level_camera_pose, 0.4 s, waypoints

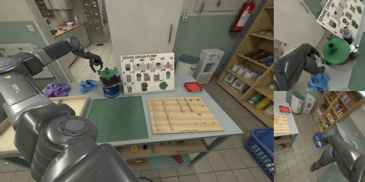R 499 112 -58, 0 100 0, 71 0 71, 96, tips 15 -12 123, 21 106 124, 4 106 125, -13 107 122, -28 104 102. L -286 352 650, 1 100 0, -55 1 -83, 25, tips 15 -19 124, 15 -74 125, 6 -43 74, -10 -40 66, -21 -39 59. Base. Head 45 40. Camera 561, -1 66 75, 100 2 0
R625528236500600500571500571096t500500500i500500500m500500500r500500500l500500500 L428588412501600500445501417025t500500500i500500500m500500500r500500500l500500500 B500500500 E500500

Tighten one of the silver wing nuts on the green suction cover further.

R625528235500600500571500571096 L432578413500600501466501406024i500501500
